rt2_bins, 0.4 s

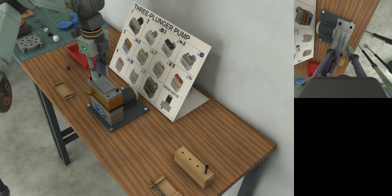R 555 -53 199, 0 0 -100, -93 -37 0, 24. Base. Camera 246 -791 826, 41 60 -69, 82 -57 -1

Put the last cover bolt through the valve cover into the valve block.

0 147 56 119 129 128 114 204 128 128 128
